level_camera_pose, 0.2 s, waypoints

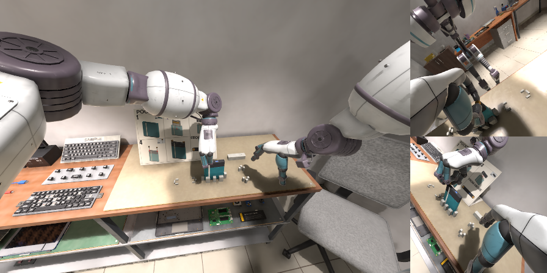R 259 447 368, 0 100 0, -48 0 88, 119, tips 21 -14 152, 30 130 154, 6 130 154. L 4 457 408, 2 100 1, -6 0 100, 0, tips 24 -42 132, 27 -70 135, 9 -56 78. Camera 589, 0 61 79, 100 0 0
R565612342500600500452500588119t500500500i500500500m500500500 L501614352502600501494500600000t500500500i500500500m500500500

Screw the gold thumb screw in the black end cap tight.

L501614351500600500546500589000t503492497i501507496m500501501
